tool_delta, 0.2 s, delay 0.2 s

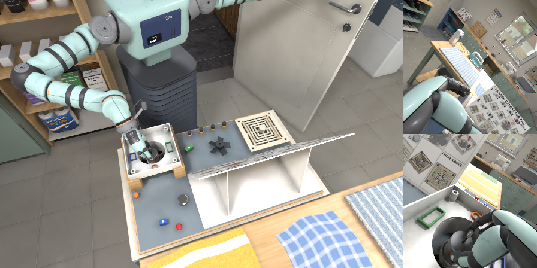R -182 701 438, 27 96 8, 31 -1 -95, 22, tips 18 15 105, 18 62 106, 5 38 53. L 377 352 897, -60 10 -80, -76 -40 52, 81, tips 13 10 103, 18 -89 104, 3 -89 105. Base. Camera 1630, 0 80 60, 100 1 0

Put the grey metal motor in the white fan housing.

R497499511499500500485t503528491i498472490m500500500 L500500500 B500500500
